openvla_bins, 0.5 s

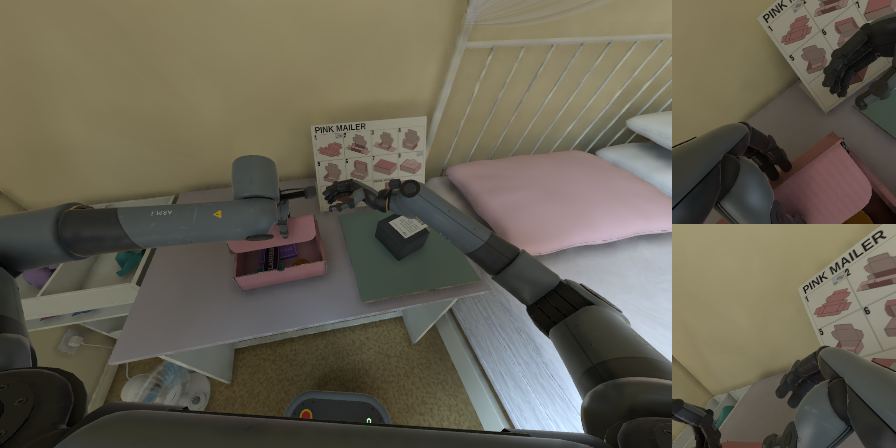R -14 -67 642, -93 38 2, -28 -72 64, 40, tips 17 19 124, 26 75 125, 6 75 125, -15 75 121. L -135 0 581, 3 74 67, 22 65 -72, 49, tips 17 -13 123, 26 -78 125, 6 -79 124, -15 -75 121. Base. Head 3 48. Camera 1365, 0 -67 -74

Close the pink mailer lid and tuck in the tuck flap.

128 128 128 128 128 128 106 128 128 128 128 128 128 128 128 128 128 128 128 128 132 128 136 126 130 91 128 128 128 128 128 128 128 128 128 128 128 128 128 128 128 128 128
